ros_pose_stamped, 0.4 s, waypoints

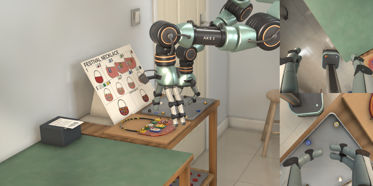R 232 -429 42, 1 0 -100, 100 -4 1, 14, tips 0 -16 130, 12 15 131, -12 15 131. L 614 134 244, 0 0 -100, 0 -100 0, 126, tips 0 75 145, 12 -74 147, -12 -74 147. Base. Camera 1195 1283 699, -38 -88 -29, -91 41 -4
right_pose: {position: {x: 0.2319, y: -0.4288, z: 0.0420}, orientation: {x: 0.720, y: 0.694, z: 0.006, w: 0.004}}
right_gripper: {position: 0.0142}
right_thumb: {thumb_x: 0.0000, thumb_y: -0.0162, thumb_z: 0.1296}
right_index: {index_x: 0.0115, index_y: 0.0150, index_z: 0.1306}
right_middle: {middle_x: -0.0115, middle_y: 0.0152, middle_z: 0.1310}
left_pose: {position: {x: 0.6137, y: 0.1341, z: 0.2436}, orientation: {x: -1.000, y: 0.000, z: 0.001, w: 0.001}}
left_gripper: {position: 0.1261}
left_thumb: {thumb_x: 0.0000, thumb_y: 0.0751, thumb_z: 0.1454}
left_index: {index_x: 0.0115, index_y: -0.0741, index_z: 0.1465}
left_middle: {middle_x: -0.0115, middle_y: -0.0741, middle_z: 0.1465}
base: {forward: 0.0000, left: 0.0000, turn_left: 0.000}

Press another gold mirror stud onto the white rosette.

right_pose: {position: {x: 0.1328, y: -0.4736, z: 0.0389}, orientation: {x: 0.608, y: 0.794, z: 0.002, w: 0.002}}
right_gripper: {position: 0.0143}
right_thumb: {thumb_x: 0.0000, thumb_y: -0.0161, thumb_z: 0.1298}
right_index: {index_x: 0.0115, index_y: 0.0147, index_z: 0.1305}
right_middle: {middle_x: -0.0115, middle_y: 0.0149, middle_z: 0.1309}
left_pose: {position: {x: 0.6140, y: 0.1342, z: 0.2435}, orientation: {x: -1.000, y: 0.000, z: 0.001, w: 0.000}}
base: {forward: -0.0002, left: -0.0001, turn_left: 0.000}
